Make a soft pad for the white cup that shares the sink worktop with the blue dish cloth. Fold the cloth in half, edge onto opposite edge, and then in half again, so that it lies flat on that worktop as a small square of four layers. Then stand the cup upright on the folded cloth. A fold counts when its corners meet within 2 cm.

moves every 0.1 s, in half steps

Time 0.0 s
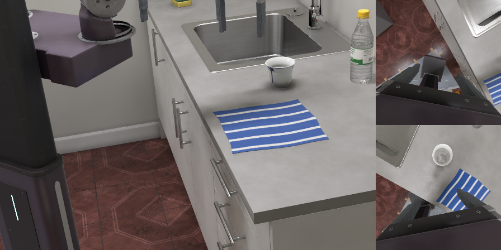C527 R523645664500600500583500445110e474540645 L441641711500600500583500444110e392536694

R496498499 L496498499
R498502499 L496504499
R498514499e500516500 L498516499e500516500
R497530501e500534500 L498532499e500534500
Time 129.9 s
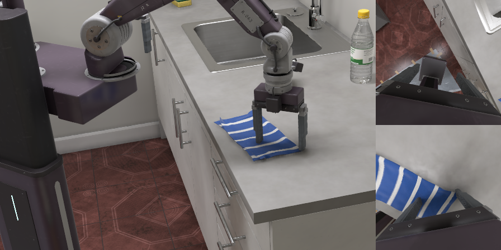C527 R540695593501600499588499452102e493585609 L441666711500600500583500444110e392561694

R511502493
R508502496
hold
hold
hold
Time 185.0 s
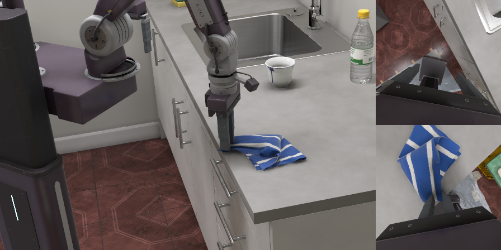C527 R506694594500600500463500407024e478570608 L441666711500600500583500444110e392561694

R497508501
R497508501
R497508501
R497498501
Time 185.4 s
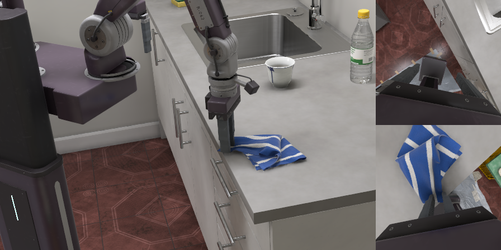C527 R506695594500600500463500407024e479571607 L440666711500600500583500444110e392561694

hold
hold
hold
hold
hold
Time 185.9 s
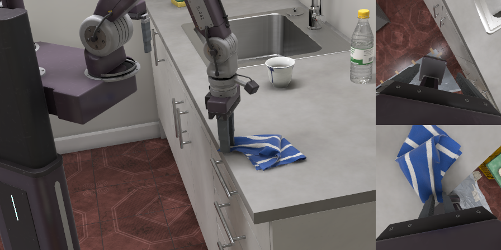C527 R506695594500600500463500407024e479570607 L440666711500600500583500444110e392561694

hold
R500500500
R500502500500500500492
hold
R497502501
R497504501500500500492
R497504501500500500493
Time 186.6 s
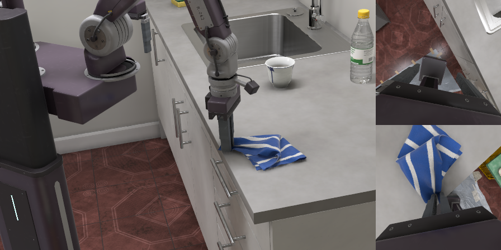C527 R506695594500600500464500407012e479571607 L440666711500600500583500444110e392561694

R498502499500502500495
R498502499500502500497
R498502499500500500497
R497504501
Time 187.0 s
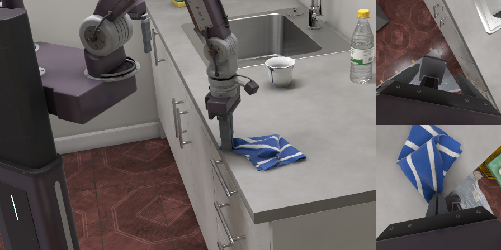C527 R506695594501600500463501407002e479571607 L440666711500600500583500444110e392561694

R497502501
R497502501499500502497
hold
hold
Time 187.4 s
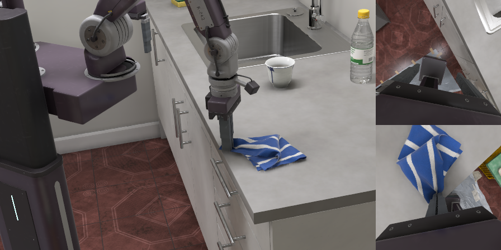C527 R506695594500600500463500407002e479571607 L440666711500600500583500444110e392561694

R500490500500496500500
R505478497500490500500
R513460494498484499500
R521446488498476499500
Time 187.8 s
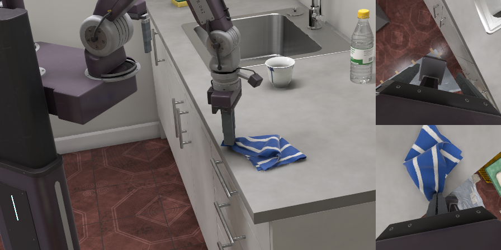C527 R509689593500600500471500404002e477569608 L441666711500600500583500444110e392561694

R533444483500470500500
R540452481500464500500
R544466476500462500500
R545478473500462500500
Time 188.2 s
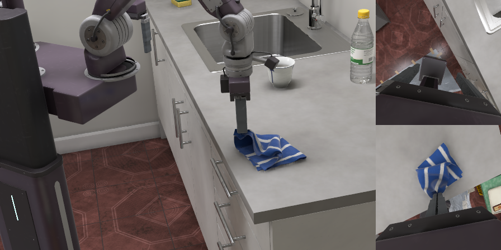C527 R516681589500600500493500400002e476567609 L440666711500600500583500444110e392561694

R544490468500464500500
R541502465498464499500
R531514462498468499500
R524524458499472497500
